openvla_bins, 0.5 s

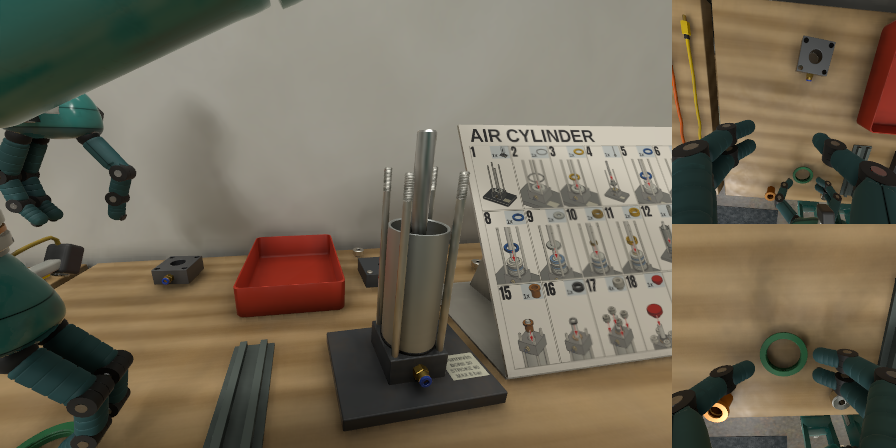R -229 162 191, 0 95 30, 99 -5 15, 58, tips 0 -38 136, 12 37 137, -12 37 137. L -323 -18 325, -1 95 30, 99 -4 16, 61, tips 0 40 145, 12 -39 147, -12 -38 146. Base. Head -9 17. Camera 241, 0 -96 -30

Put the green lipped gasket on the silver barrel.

126 139 133 126 128 128 117 128 128 128 128 128 128 128 128 128 128 128 128 128 128 128 125 128 128 128 128 128 128 128 128 128 128 128 128 128 128
